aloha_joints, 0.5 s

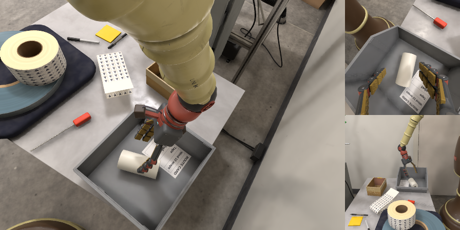R joints 14 74 14 66 10 51 35, 571 -95 583, -37 23 -90, 80 58 -18, 94. Torso joints 230. Camera 407 -223 1200, 45 18 -87, 55 -83 11
[0.242, 1.289, 0.247, 1.153, 0.174, 0.888, 0.602, 0.71, 0.230]

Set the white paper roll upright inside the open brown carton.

[0.256, 1.281, 0.254, 1.162, 0.201, 0.869, 0.587, 0.71, 0.230]
